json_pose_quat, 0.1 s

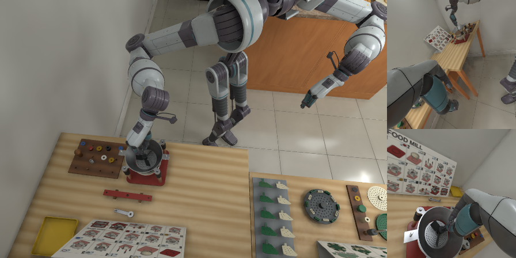R 110 -740 210, 1 -6 -100, 12 -99 7, 0, tips 21 47 153, 24 70 154, 9 55 78. L 414 23 225, -2 -2 -100, 2 100 -2, 23, tips 21 -28 153, 22 -88 154, 9 -54 93. Base. Camera 552 -855 1113, -36 34 -87, 64 77 3
{"right": {"position": [0.110, -0.740, 0.210], "rotation": [0.032, 0.998, 0.061, 0.004], "gripper": 0.000, "thumb": [0.021, 0.047, 0.153], "index": [0.024, 0.070, 0.154], "middle": [0.009, 0.055, 0.078]}, "left": {"position": [0.414, 0.023, 0.225], "rotation": [0.012, -0.010, -1.000, 0.009], "gripper": 0.023, "thumb": [0.021, -0.028, 0.153], "index": [0.022, -0.088, 0.154], "middle": [0.009, -0.054, 0.093]}, "base": [0.000, 0.000, 0.000]}

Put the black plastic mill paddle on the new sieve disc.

{"right": {"position": [0.111, -0.740, 0.205], "thumb": [0.023, 0.058, 0.149], "index": [0.026, 0.057, 0.150]}, "left": {"index": [0.022, -0.089, 0.154]}}
